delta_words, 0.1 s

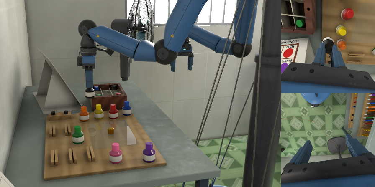R 225 377 1709, 0 100 0, -92 0 -38, 94. L -208 352 1286, 0 100 -1, 13 -1 -99, 20. Base. Camera 496, 0 29 96, 100 -1 0

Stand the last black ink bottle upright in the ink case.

R right 0 L right 4 away 52 ccw 2 close 20 B500500500
